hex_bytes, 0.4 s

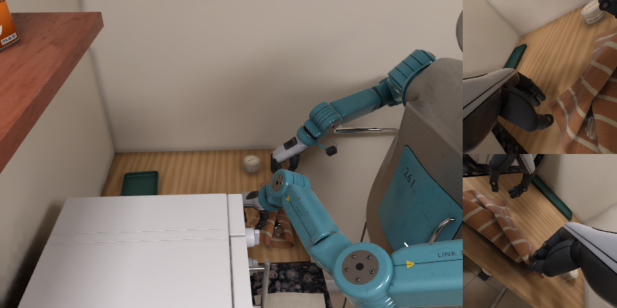R 157 733 857, 1 100 0, -100 1 -7, 0, tips 15 39 125, 21 49 125, 5 47 125. L 54 750 688, 1 100 -1, 83 -1 -56, 29, tips 15 -26 124, 21 -71 125, 4 -70 125. Base. Camera 1704, 0 60 80, 100 0 0

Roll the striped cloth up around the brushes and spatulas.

800800800800800800FFF8008008008008008008008008008917F88F87FF7FF8A9B4B8037FD7FC80081C7FE80180F7FF800800800
